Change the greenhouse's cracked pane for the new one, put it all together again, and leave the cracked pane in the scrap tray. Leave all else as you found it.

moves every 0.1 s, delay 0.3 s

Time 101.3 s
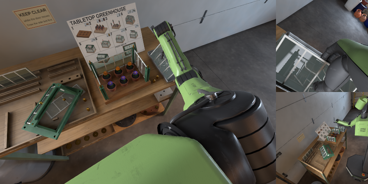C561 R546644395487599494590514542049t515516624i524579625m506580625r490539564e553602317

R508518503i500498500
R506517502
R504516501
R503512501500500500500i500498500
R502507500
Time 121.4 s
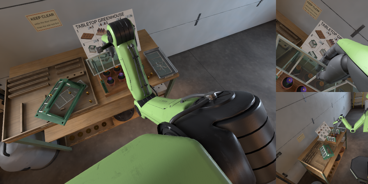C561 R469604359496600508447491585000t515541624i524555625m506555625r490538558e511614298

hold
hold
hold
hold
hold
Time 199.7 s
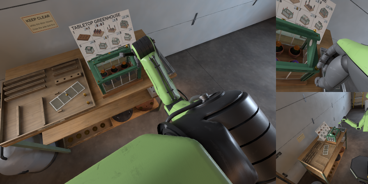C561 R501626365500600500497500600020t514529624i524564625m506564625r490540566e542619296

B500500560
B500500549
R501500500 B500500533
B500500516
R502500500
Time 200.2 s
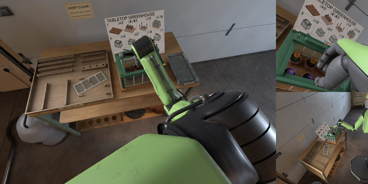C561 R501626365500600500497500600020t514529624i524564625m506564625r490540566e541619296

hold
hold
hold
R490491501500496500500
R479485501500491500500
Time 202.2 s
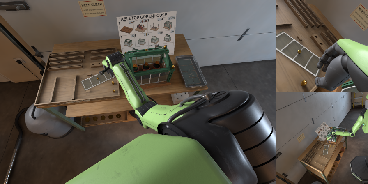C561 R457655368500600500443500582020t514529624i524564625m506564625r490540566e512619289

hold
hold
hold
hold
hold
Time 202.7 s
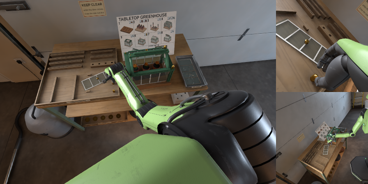C561 R457670368500600500443500582020t514529624i524564625m506564625r490540566e513620289

hold
R501501500
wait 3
R500507500
R500514499
R500518499
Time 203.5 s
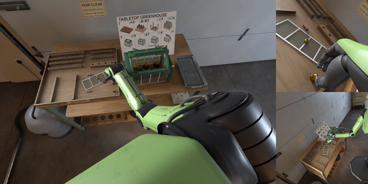C561 R457670368500600500443500582020t514529624i524564625m506564625r490540566e513620288

R500516499
R500509500
hold
hold
hold
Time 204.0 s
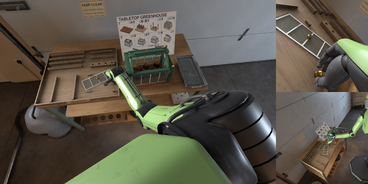C561 R457677368500600500443500582020t514529624i524564625m506564625r490540566e513620289

Rt501504500i500497500m500496500
hold
Ri500497500m500496500
Rt500503500i500496500m500496500
Rm500496500
Rt500503500i500496500m500496500
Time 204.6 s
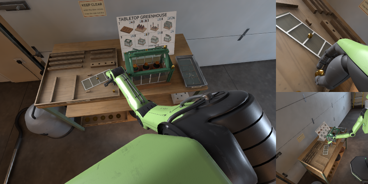C561 R457678368500600500444500583013t515533624i524562625m506560625r490540566e513620289

Rt500501500i499500500m501500500
Rt501505498i499499499m500499499r500500499
R500492500t501510497i499497499m500497498r500500497
R500478500t501509497
R501463502i500495499m500496498r500500497
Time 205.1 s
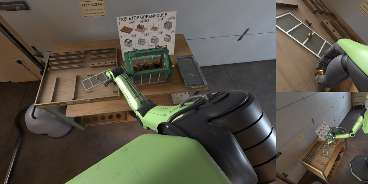C561 R457678368500600500444500583011t515534624i523560625m507558625r490540566e513620289

R504455505500502500500t500507498i499494498m500495498r500500497
R508453511500504500500i499494498
R512455516500506500500r500501497
R515458522500508500500
R519462527500510500500m499497499r500501497
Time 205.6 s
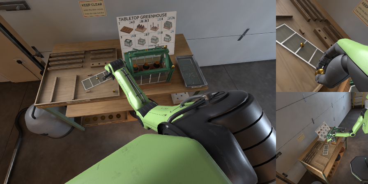C561 R459659370500600500446500584008t516535624i524559625m507557625r490540561e514619290

R522466531500511500500
R524471533500512500500
R526474535500513500500t500508498r500501498
R527476536500513499500
R524480533500511499500
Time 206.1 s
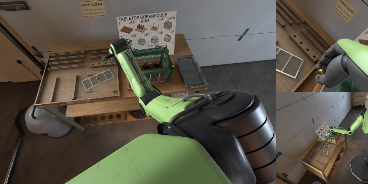C561 R469640384500600500462499593008t515535624i524559625m506557625r490542557e517613303

R520489526500509500500
R514495517500506500500
R506498508
R502499502
hold
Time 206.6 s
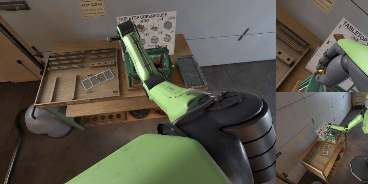C561 R479632399500600500480500598008t515535624i524559625m506557625r490543556e520605315

hold
R502505500
R503509500
R502510500
R500508500
R499507500
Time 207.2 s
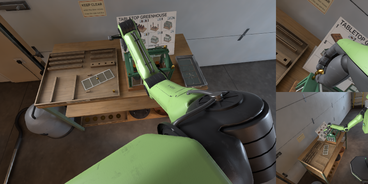C561 R480632400500600500480500598008t515535624i524559625m506557625r490543556e520605315

R499507499
R500504499
hold
hold
R500505500
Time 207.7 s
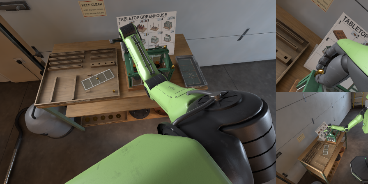C561 R481637400500600500480500598008t515535624i524559625m506557625r490543556e521606314

R500509500
R500507500
hold
hold
R500503500t500506498i499496499
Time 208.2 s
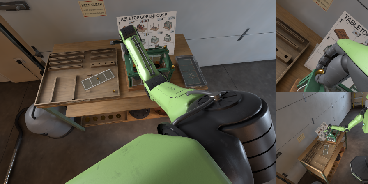C561 R480638400500600500480500598008t515535624i524559625m506557625r490543556e521606314

R501501500t500502500i500499500m500499500
Rt500499500i500501500m500501500
R500498500t500498500i500502500m500503500
R500484500t500497500i500503500m500504500
R499468498t500496500i500504500m500504500
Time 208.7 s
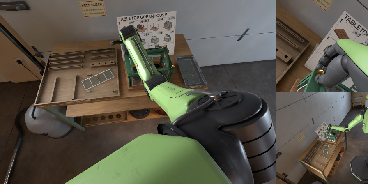C561 R481638400500600500480500598009t515534624i524560625m506557625r490543556e521606314

R495465487500499500500t500497500m500504500r500500501
R489475475500496500500m500504500r500499505
R485500466500492500500t500499500r500498507
R483521463500490500500m501502501r500498507
R482535462499489500500r500499505
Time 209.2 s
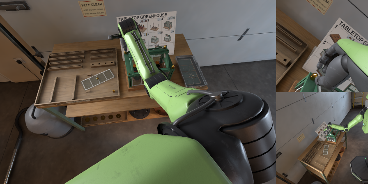C561 R480628398500600500480500598018t515530624i524564625m506562625r490543556e520605314

R482538463499489500500r500500503
R483539463500489500500r500500502
R483538464500489500500
R483538464500489500500
R483538464500489500500
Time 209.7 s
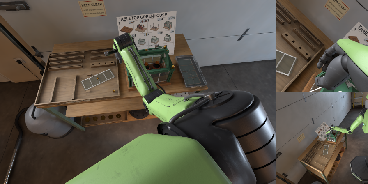C561 R471640377500600500461500592020t515530624i524565625m507565626r490540565e519618296

R484539464500489500500
R485539466500490500500
R487535473500492500500
R491528481500495500500
R495516490
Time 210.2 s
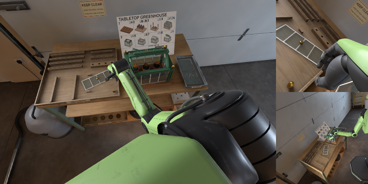C561 R463661359500600500443500582020t515530624i524565625m507565626r490540566e518625278

hold
R499501499500500500500
hold
R500501500
R500507500
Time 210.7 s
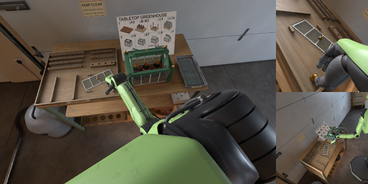C561 R460670352500600500438500578020t515530624i524565625m507565626r490540566e517626273

R500514500
R501517499
R501516499
R500510499
hold
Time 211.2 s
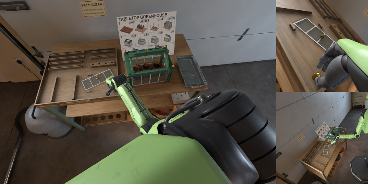C561 R460675352500600500438500578020t515530624i524565625m507565626r490540566e517626273

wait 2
Rt500504500i500495500m500494500
hold
Rt500504500i500495500m500494500
Rt500504500i500494500m500494500
Rt500499500i500495500m500499500
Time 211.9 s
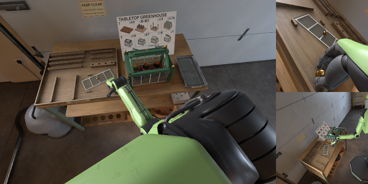C561 R460678351500600500438500578019t515530624i524564626m507564626r490540566e518626273

Ri500494500
Rt501504499i499498499m500497498
Rt501510498i499498499m499494498r500500499
R501491500t501509498m499495499r500500497
R501475500
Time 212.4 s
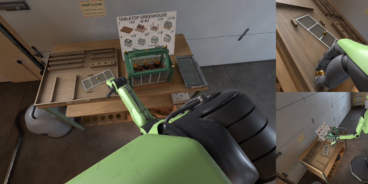C561 R460678351500600500438500578011t515531624i524556626m507559626r490540566e518626273

R502460501t500508498i499497499m500495498r500500497
R505451502500501500500r500500497
R512448503500503500500i499496498
R518450504499505500500t500509497r500501497
R525454506499508500500t500511497m500494497r500501497
